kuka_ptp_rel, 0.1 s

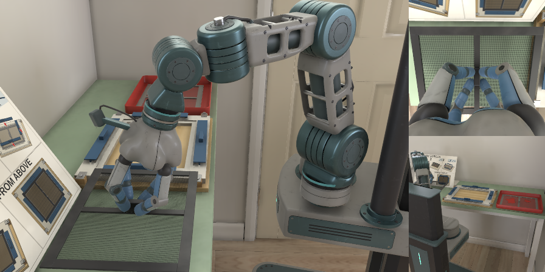R joints -87 38 11 92 22 61 151, 404 444 76, 30 7 -95, -50 -84 -22, 20, tips 0 -19 156, 20 0 156, 0 20 156, -19 0 156. Torso joints 428. Base. Camera 130 1011 487, 23 -88 -42, -97 -25 1

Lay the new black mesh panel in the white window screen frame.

PTP_REL {A1 0.19, A2 0.51, A3 -0.65, A4 0.83, A5 -0.55, A6 -0.23, A7 -0.15}
GRIP(4.6)
